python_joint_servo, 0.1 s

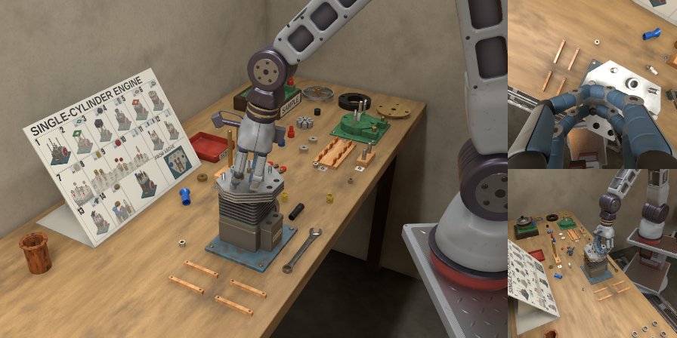R joints 19 12 126 6 31 71, 724 -140 190, 21 -2 -98, -9 -100 0, 0, tips 18 -7 141, 18 2 140, -18 11 145, -18 -10 145. Torso joints 399. Base. Camera 752 756 761, -4 -85 -52, -100 5 0
arm.servo_j([0.337, 0.204, 2.197, 0.097, 0.536, 1.240])
arm.gripper.move(0.000)
arm.move_thumb(0.018, -0.007, 0.141)
arm.move_index(0.018, 0.002, 0.140)
arm.move_middle(-0.018, 0.011, 0.145)
arm.move_ring(-0.018, -0.010, 0.145)
torso.move(0.399)
base.move(0.000, 0.000, 0.000)

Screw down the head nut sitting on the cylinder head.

arm.servo_j([0.339, 0.204, 2.196, 0.106, 0.538, 1.213])
arm.move_thumb(0.018, -0.003, 0.138)
arm.move_index(0.018, -0.005, 0.136)
arm.move_middle(-0.018, 0.000, 0.140)
arm.move_ring(-0.018, 0.001, 0.140)
